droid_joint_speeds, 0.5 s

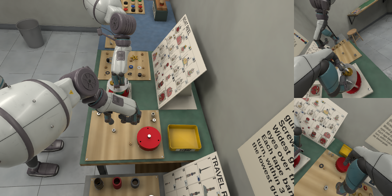R joints 83 58 -100 116 32 -61 80, 630 -230 113, 0 0 -100, 100 -4 0, 45, tips 21 13 151, 22 103 153, 9 54 92. L joints 67 35 -76 95 87 -57 -40, 608 -8 90, -1 1 -100, 0 100 1, 9, tips 24 -36 133, 27 -76 136, 8 -55 86. Torso joints 559. Base. Camera 643 -603 728, 11 62 -78, 99 -7 8

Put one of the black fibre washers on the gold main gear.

[-0.17, -0.37, -0.01, -0.28, -0.16, -0.07, 0.23, 0.82, 0.004, 0.027, -0.024, 0.007, -0.031, -0.026, 0.000, 0.000, 0.000, 0.04, 0.16, 0.06, 0.23, -0.18, 0.05, 0.51, 0.90, 0.000, -0.003, 0.000, 0.000, -0.002, 0.000, 0.000, 0.000, 0.010, 0.000, 0.000, 0.000, 0.000]
